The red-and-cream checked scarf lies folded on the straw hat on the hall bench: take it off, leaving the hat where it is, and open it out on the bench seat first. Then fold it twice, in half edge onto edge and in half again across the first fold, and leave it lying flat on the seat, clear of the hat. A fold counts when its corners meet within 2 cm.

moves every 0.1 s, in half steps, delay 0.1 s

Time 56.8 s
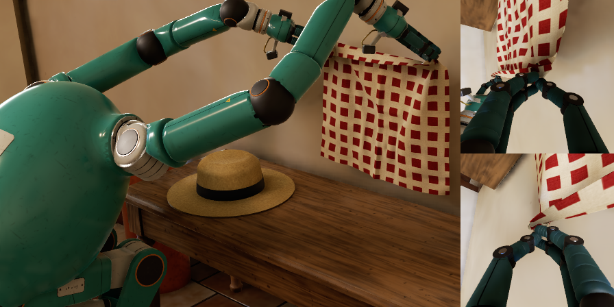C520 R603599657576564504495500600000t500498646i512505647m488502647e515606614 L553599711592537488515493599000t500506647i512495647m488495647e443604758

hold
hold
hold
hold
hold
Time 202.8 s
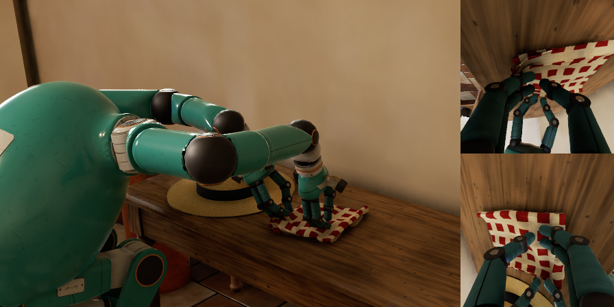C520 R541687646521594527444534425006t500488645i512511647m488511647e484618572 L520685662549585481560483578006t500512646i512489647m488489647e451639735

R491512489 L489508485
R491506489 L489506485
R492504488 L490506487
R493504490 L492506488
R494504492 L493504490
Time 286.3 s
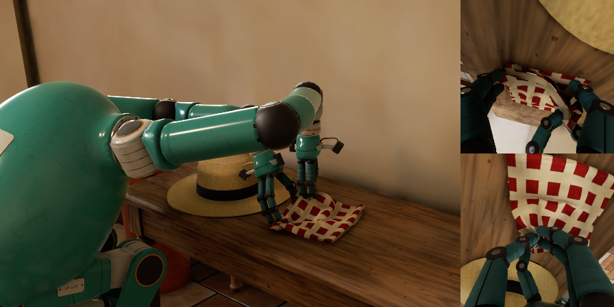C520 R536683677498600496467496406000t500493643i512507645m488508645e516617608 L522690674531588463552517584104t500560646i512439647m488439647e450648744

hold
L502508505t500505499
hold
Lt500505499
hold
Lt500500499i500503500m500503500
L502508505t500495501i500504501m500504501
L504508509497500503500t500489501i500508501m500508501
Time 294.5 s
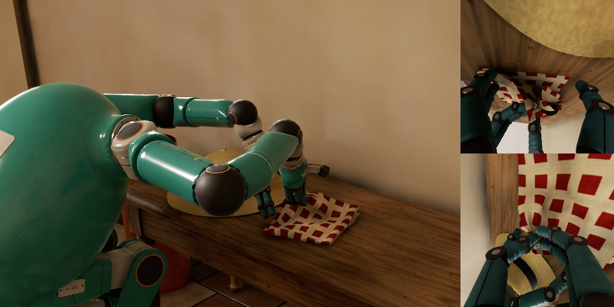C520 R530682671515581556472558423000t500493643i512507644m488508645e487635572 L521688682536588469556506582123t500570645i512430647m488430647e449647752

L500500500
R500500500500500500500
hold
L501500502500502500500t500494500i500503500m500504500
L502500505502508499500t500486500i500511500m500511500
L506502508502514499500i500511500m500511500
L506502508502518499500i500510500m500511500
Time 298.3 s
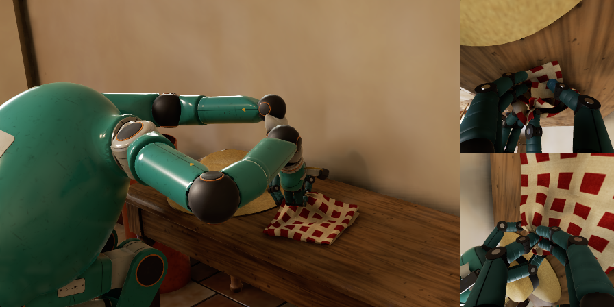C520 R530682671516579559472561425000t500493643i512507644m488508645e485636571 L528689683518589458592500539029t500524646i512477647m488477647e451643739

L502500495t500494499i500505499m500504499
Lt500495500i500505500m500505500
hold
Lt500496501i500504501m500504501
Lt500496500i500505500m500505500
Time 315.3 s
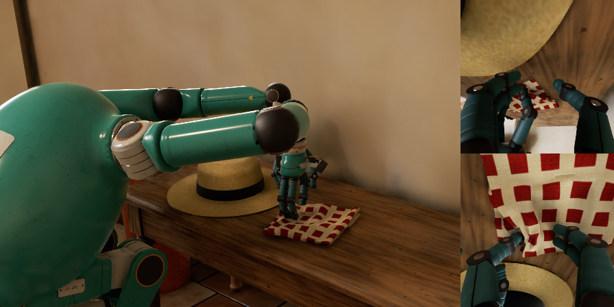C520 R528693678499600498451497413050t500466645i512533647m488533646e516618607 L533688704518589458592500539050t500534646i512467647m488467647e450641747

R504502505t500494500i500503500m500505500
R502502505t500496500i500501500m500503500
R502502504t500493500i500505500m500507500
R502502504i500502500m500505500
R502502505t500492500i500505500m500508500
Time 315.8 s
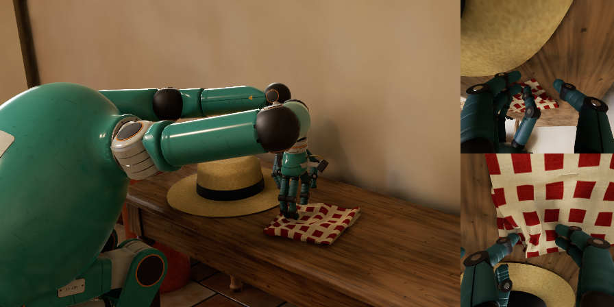C520 R528693679498600498451497413059t500461646i512536647m488537647e516618608 L533688704518589458592500539050t500534646i512467647m488467647e450641747

Rt500494500i500504500m500508500
R501500502t500495500
Rt500499500
Rt500504500i500496500m500497500
Rt500511499i500492499m500491499
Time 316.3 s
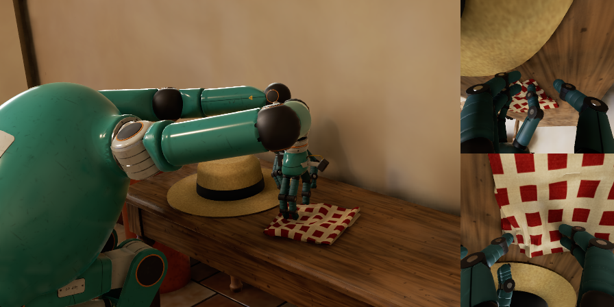C520 R529693679498600498451497413073t500453646i512541647m488545647e517618609 L533688704518589458592500539050t500534646i512467647m488467647e450641747

Rt500516499i500488499m500486499
Rt500514498i500489499m500487499
Rt500508499i500492499
Rt500505500i500493500m500493500
hold
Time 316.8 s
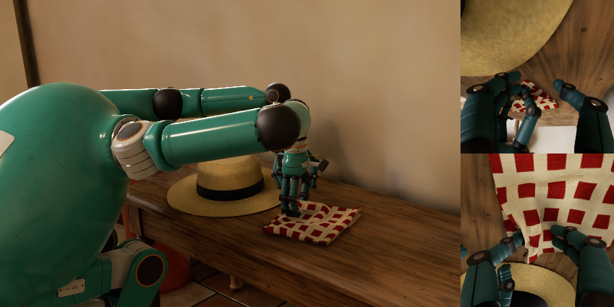C520 R529693679498600498451497413042t500470644i512528645m488531646e517618609 L533688704518589458592500539050t500534646i512467647m488467647e450641747

Rt500501501
hold
Lt500502500i500498500m500498500
R502494504 Lt500510500i500490500m500490500
R504486505 Lt500518500i500482500m500482500
R505480507t500497501i500503501m500502501 Lt500517500i500482500m500482500
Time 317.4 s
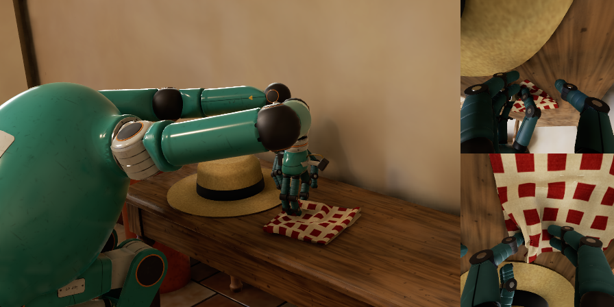C520 R529692680498600498451497413037t500471645i512524646m488527646e517618609 L533688704518589458592500539060t500539646i512462647m488462647e450641747

R505476507t500489501i500513502m500511502
R505476507t500482501i500521501m500519501 L499500498
R505476507t500492500i500511500m500508500 L497500497t500502500
R504478505m500503499 L490498493500494500500
R503480503t500494499i500508499m500507499 L486498489500484500500
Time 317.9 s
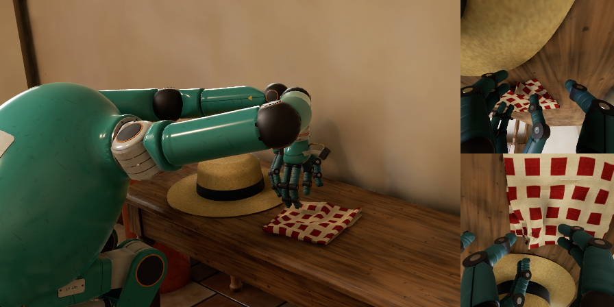C520 R530685681499600498451498413065t500458646i512540647m488540647e517617610 L532688704518589458592500539089t500554646i512447647m488447647e450641747

R503482501t500487500i500514500m500514500 L482498484500480500500
R502484499 L478498481500480500500
R502484499 L476496480498480501500
R504482498 L476496480498478501500
R504482498 L477498482500480500500
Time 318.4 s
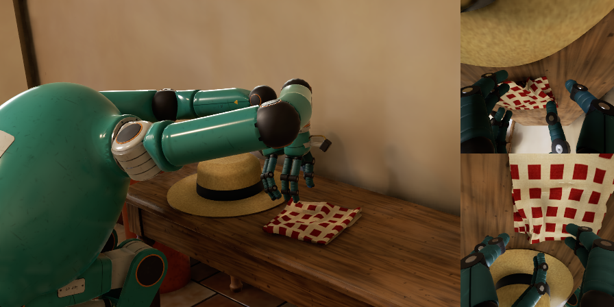C520 R531681682499600498451498413089t500446646i512552647m488553647e517616610 L527687699526589462583500556089t500554646i512447647m488447647e448644756

R503484497 L478498481500480500500
R501488497 L485498485500486500500
L493498494500494500500
hold
hold
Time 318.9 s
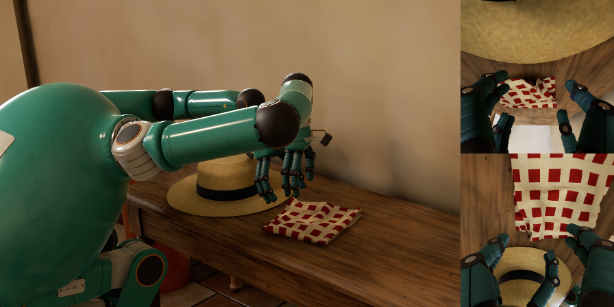C520 R531678681499600498451498413090t500446646i512553647m488553647e516616609 L523686696530589466575500566089t500554646i512447647m488447647e447645760

R505496496 L499488492
R512490492 L495476483
R513488490 L491472480
R512492492500498500500t500506500i500497500m500497500 L489476481500498500500
R508494494497486499500t500514500i500489500m500489500 L488480477496492495500
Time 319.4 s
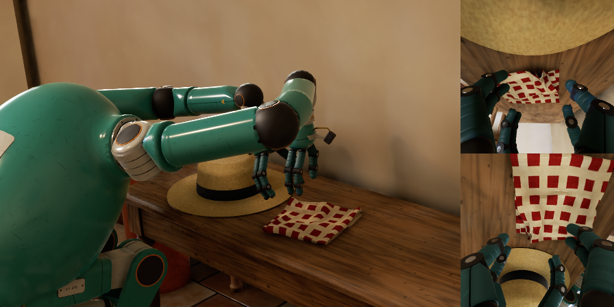C520 R534676679499600498452498412089t500447646i512553647m488553647e516616608 L522681692530589466575500566089t500554646i512447647m488447647e448642758

R505496498492474497500 L483484472493486490500
R502498499489466496500t500508500i500489500m500489500 L480490474492482488500
R502500499490466498500i500495500m500496500 L479492472492482488500
R502500499490466498500t500502500i500496500m500495500 L478492470492484488500
R502500499490466498500t500498499i500495499m500495499 L478492470492484488500
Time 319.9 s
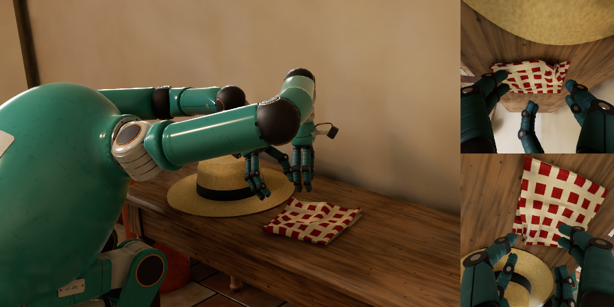C520 R535675679502600491475492403065t500459646i512540647m488541647e517615611 L517678685543584466565497576089t500554646i512447647m488447647e447644761

R500500500490466498500t500504499i500492499m500491499 L476492471492482488500
R500500500490466498500t500503500i500498500m500498500 L477492473492482488500
R500502500489466496500t500501500i500502500m500502500 L480494474492482486500
R499502503489466496500 L479496477494482485500t500504500i500497500m500496500
R494502507490466498500t500499500i500502500 L479500483494482487500t500510500i500488500m500488500
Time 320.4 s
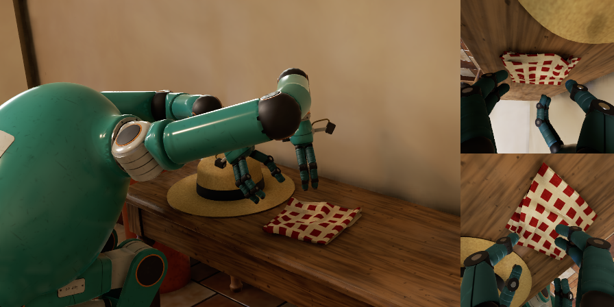C520 R535675678509598483507483402058t500462646i512537646m488536646e518613614 L512676678558575469551496586090t500554646i512447647m488447647e446647761

R491504509490466498500 L480504489492482488500t500520499i500483500m500483500
R487506510490466498500 L477508493492482488500t500516500i500487501m500488501
R487506510490466498500 L479508496492482488500t500509500i500491500m500491500
R486506513490466498500e505500517 L479510498492482488500t500504500i500495499m500494499
R486506513490466498500 L479510498494482487500m500496499
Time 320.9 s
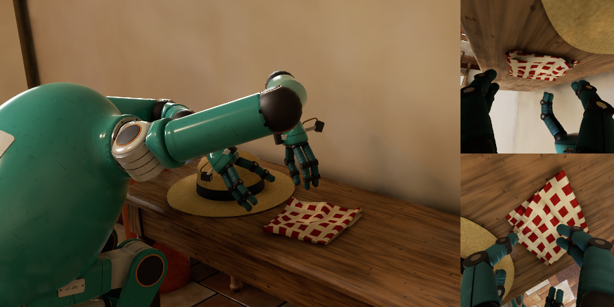C520 R533676681517596479538474411060t500461646i512538646m488538646e519612619 L506677676571566476535496594126t500573646i512429647m488429647e446652760

R486508513490466498500 L479508496494484487500
R486506513490466498500 L481508496492482486500i500499500m500499500
R487508510490466498500 L481508497492482486500e498522486
R489512509490468498500 L483508497492484488500e500514485
R492518508493474499500 L488506499497490493500e500510489
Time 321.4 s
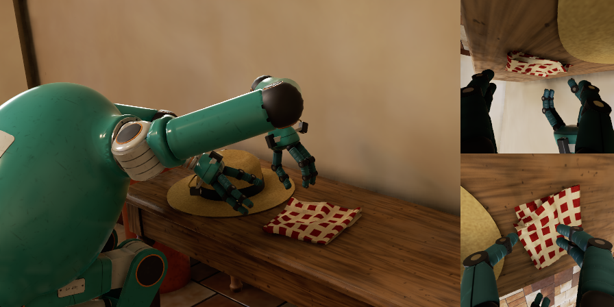C520 R529679684526594477563465430060t500461646i512538646m488538646e520611624 L501679675582555484519500598126t500575645i512426646m488426646e444659757

R495524504496482500500
R496528502497486499500 L498502501
R498530501497488499500
R498530501497488499500
R498528501497488499500
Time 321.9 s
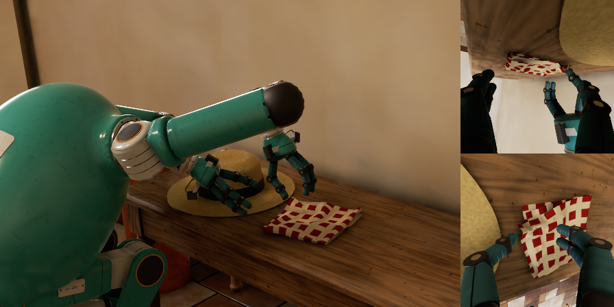C520 R528685685530592477572462443060t500461646i512538646m488538646e520611627 L500680675584553486516500599126t500575645i512426646m488426646e444661756

R498518501
hold
hold
hold
R507500497
R512500492
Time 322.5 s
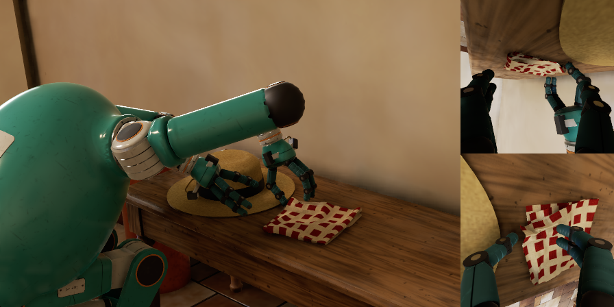C520 R528689685532592478575461446060t500461646i512538646m488538646e521612628 L500680675584553486516500599126t500575645i512426646m488426646e444661756

R515500489
R513500490
R513500490
R514500492
R513500499
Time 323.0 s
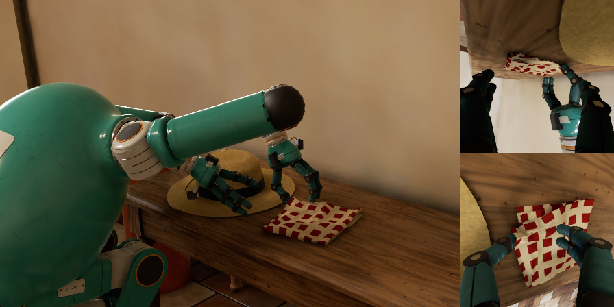C520 R531689682532592478575461446060t500461646i512538646m488538646e520613625 L500680675584553486516500599126t500575645i512426646m488426646e444661756

R510500509
R509500511
R509500511
R509500511
R508500512
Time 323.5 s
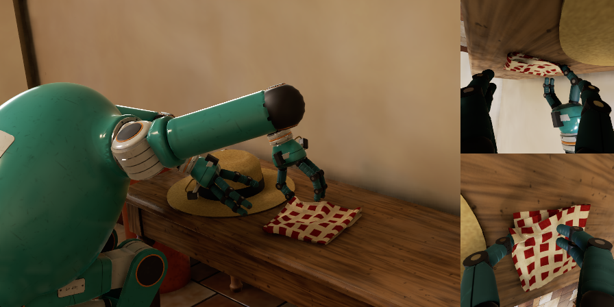C520 R535689684532592478575461446060t500461646i512538646m488538646e521612627 L500680675584553486516500599126t500575645i512426646m488426646e444661756

R505500507
hold
hold
hold
R502502505
R503502512
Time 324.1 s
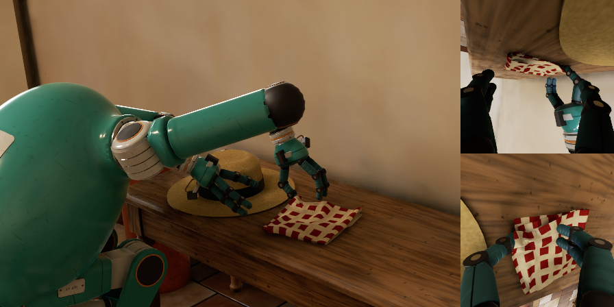C520 R536689685532592478575461446060t500461646i512538646m488538646e521612627 L500680675584553486516500599126t500575645i512426646m488426646e444661756

R504502514
R504500514
R502500514
R497500517
R494500516
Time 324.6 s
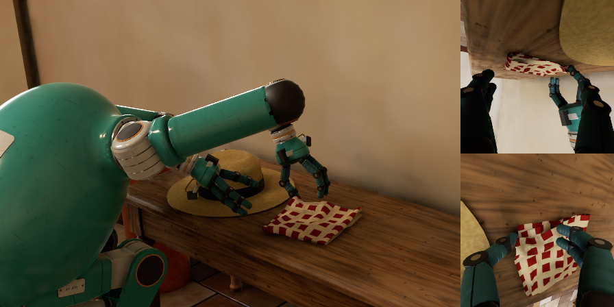C520 R536689689532592478575461446060t500461646i512538646m488538646e521611632 L500680675584553486516500599126t500575645i512426646m488426646e444661756

R496500515
R497500517e503506516
R494496516
R488486508
R485476500
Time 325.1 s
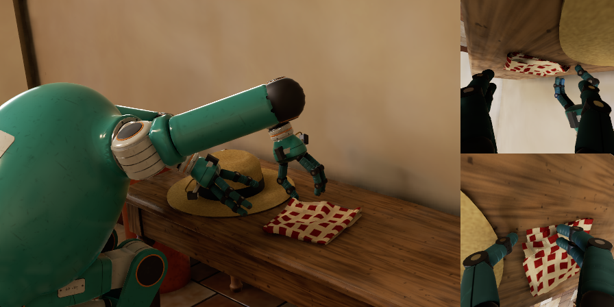C520 R535689693532592478575461446060t500461646i512538646m488538646e521611636 L500680675584553487516500599126t500575645i512426646m488426646e444661756

R489484496
R497494497
hold
hold
R494500487
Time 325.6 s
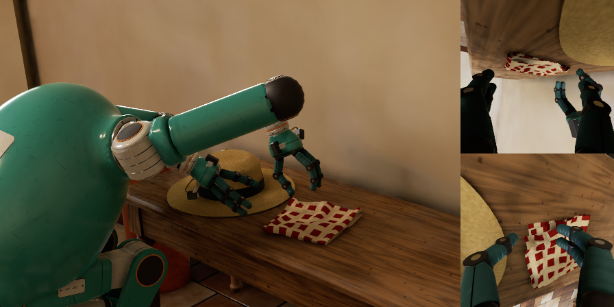C520 R533685693532592478575461446060t500461646i512538646m488538646e521610635 L500680675584553486516500599126t500575645i512426646m488426646e444661756

R489498474
R487498466
R488498468498500501500
R497498477
R506500489
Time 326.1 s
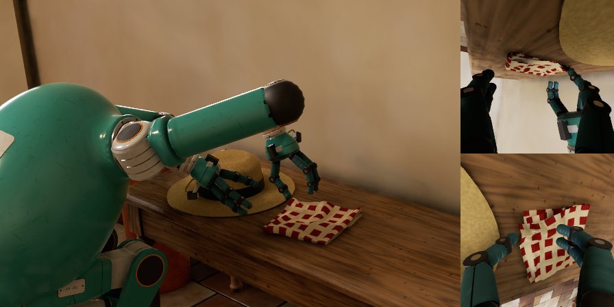C520 R530685686532592478575461446060t500461646i512538646m488538646e521611629 L500680675584553486516500599126t500575645i512426646m488426646e444661756

R511500495
R513500494
R513500494
R511500495
R511500495
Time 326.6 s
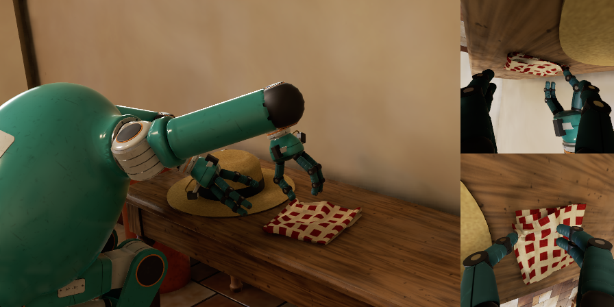C520 R533685684531592477575461446060t500461646i512538646m488538646e520612626 L500680675584553486516500599126t500575645i512426646m488426646e444661756

R511500495
R507500497
hold
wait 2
R495496502
R490492507
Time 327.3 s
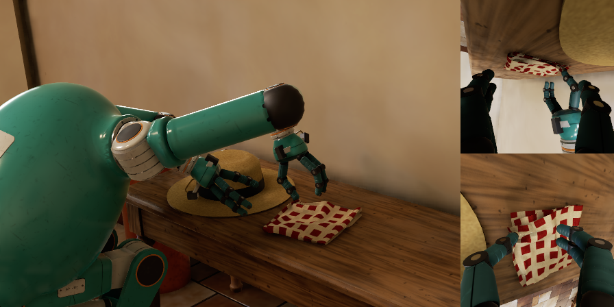C520 R535685684532592477575461446060t500461646i512538646m488538646e520612625 L500680675584553486516500599126t500575645i512426646m488426646e444661756

R491488509 L500498500
R492486506500502500500t500504500i500496500m500496500 L500496500
R496480502503510501500t500512500i500488500m500488500 L499492498
R502476499507520501500t500512500i500488500 L499488498
R507474497510526502500t500512500i500488500m500488500 L502486499
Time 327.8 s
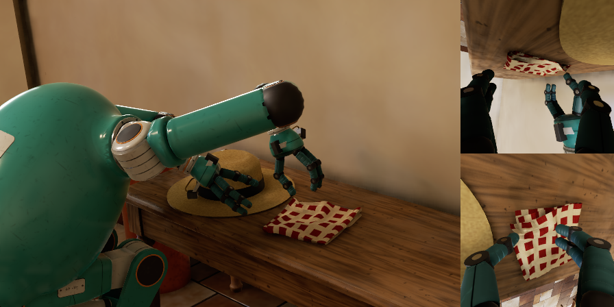C520 R533681685531592477573462444053t500465646i512534647m488534646e520611626 L500679675584553486516500599126t500575645i512426646m488426646e444661755

R508476494508528503500t500512500i500488500m500488500 L503486501
R511486491508528503500t500511500i500489500m500489500 L505490502501506506500
R513494490510530502500t500504498i500497499m500497499 L509494500501512513500e498480516
R515500489511532504500t500503500i500497500m500498500 L512498501502514514500
R515504489511532504500t500503499i500498499m500498499 L513498501502514514500
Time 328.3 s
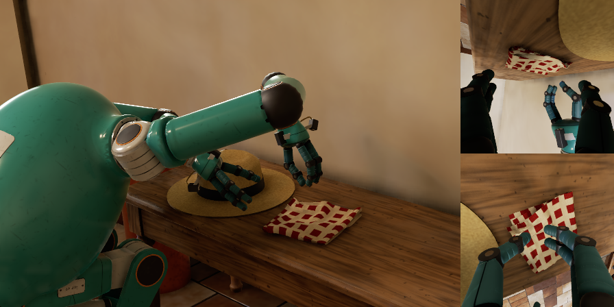C520 R535677683523595478557469424020t500482645i512518646m488518646e519610622 L501676675580557483520500598126t500575646i512426646m488426646e445658757

R515508489510532502500t500509498i500493499m500493499 L514502502502516514500
R515506489510532502500t500500501i500499500m500500501 L514500502501516513500
R515504489511532504500t500504499i500496499m500497499 L512500501501514513500
R517504488511532504500t500497501i500501501m500501501 L513500501500514515500
R517504488510532502500t500498501i500501501 L513500501500516515500
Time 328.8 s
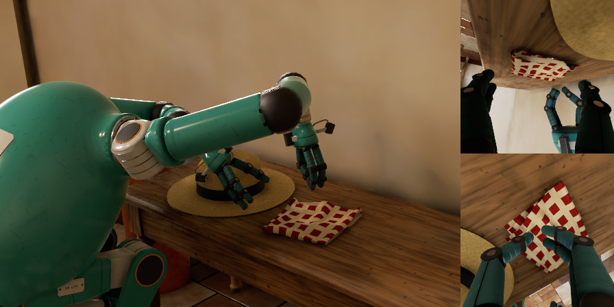C520 R539678680513597482531478408013t500486645i512514646m488516646e519612618 L504676675570567474533502594126t500575646i512426646m488426646e445654760

R515504489510532502500 L514498502502516514500
R513506490510530502500 L514500502502514514500
R513508490510530502500 L519502503502514514500
R509510491511534504500 L526504508504518518500
R505510496512534503500 L532502512503522521500
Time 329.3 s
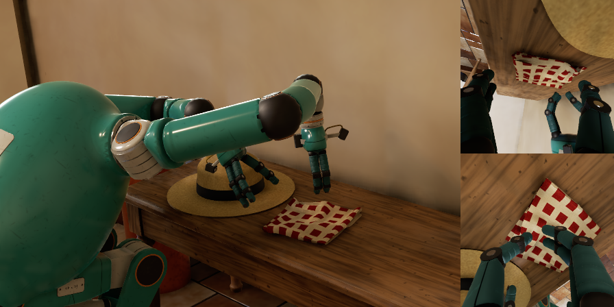C520 R543680678507599488503488401015t500484646i512515647m488516647e518614614 L508677676556576466546507589126t500575646i512426646m488426646e445650760

R502512499512534503500 L537502514502524523500
R502512499512534503500 L538504516503524523500
R501512497511536504500 L538504516503524523500
R499512498510532502500 L533506511503524521500
R500510500507520501500 L525510507501516513500
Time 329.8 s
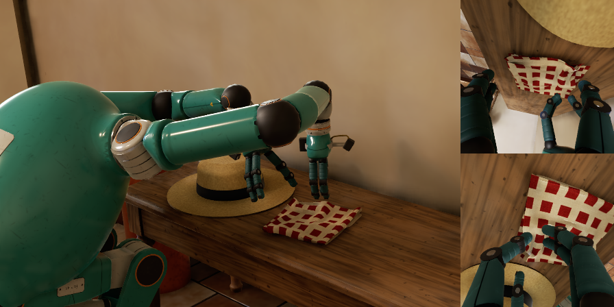C520 R543683677501600497471498404015t500484646i512515647m488516647e516616609 L517678680530586458561516577126t500575646i512426646m488426646e448645754

R500508500 L516514502
R500506500 L513516499
R500506500 L509520496
R500506500 L507520495
R500506500 L507518495
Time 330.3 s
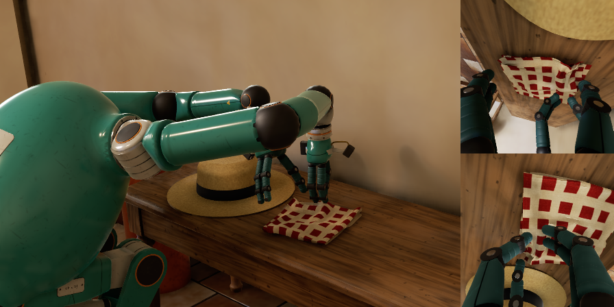C520 R543685677500600501463501407015t500484646i512515647m488516647e516617608 L522681680522587457566519573126t500575646i512426646m488426646e450644748

L505512496
hold
hold
hold
L501502502
L501506502
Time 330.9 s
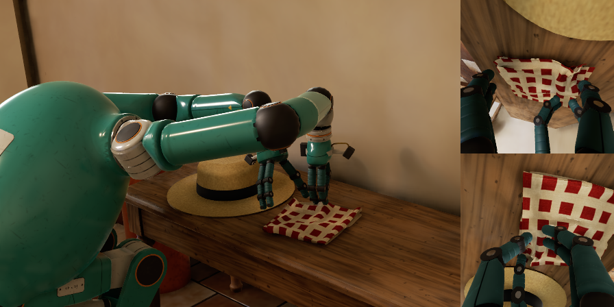C520 R543686677500600500463501407015t500484646i512515647m488516647e516617608 L522684679523587457566519573126t500575646i512426646m488426646e450645746

L501510502
L500512500
L500512500
L501512502
L501510502
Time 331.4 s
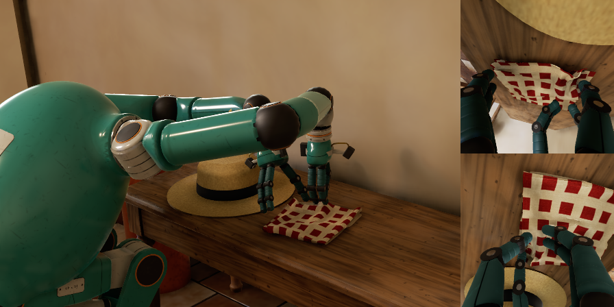C520 R543686677500600500463501407015t500484646i512515647m488516647e516617608 L523687679522587457566519573126t500575646i512426646m488426646e450646746

L500506500
L500504500
L500504500
L500506500
hold
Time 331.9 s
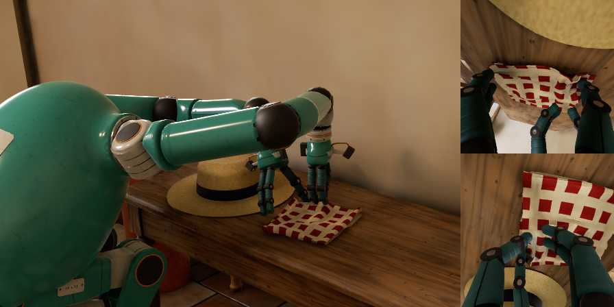C520 R543686677500600500463501407015t500484646i512515647m488516647e516617608 L523689679523587457566519573126t500575646i512426646m488426646e449647746

L500504500
L500504500
L500506500
L500506500
L500506500
